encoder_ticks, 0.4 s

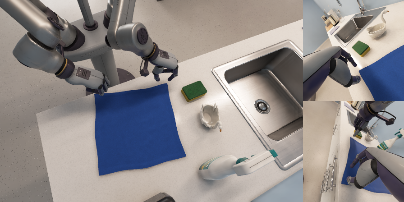R joints -11 18 104 9 36 -51, 486 -169 62, -1 0 -100, 62 79 0, 11, tips 17 28 137, 25 74 138, 6 36 99, -11 31 88. L joints -34 48 79 -53 82 121, 583 83 67, 0 0 -100, -39 -92 0, 12, tips 17 -27 137, 25 -75 138, 6 -37 98, -11 -31 88. Camera 842 -199 647, -31 28 -91, 56 83 6
1923,2253,3226,2156,2453,1466,11,17,28,137,25,74,138,6,36,99,-11,31,88,1663,2596,2941,1446,2982,3419,12,17,-27,137,25,-75,138,6,-37,98,-11,-31,88

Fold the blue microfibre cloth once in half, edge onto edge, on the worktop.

1930,2260,3235,2165,2438,1450,11,17,28,137,24,75,138,5,37,98,-11,31,88,1663,2597,2959,1444,2970,3434,12,17,-27,137,25,-75,138,5,-37,98,-11,-31,88
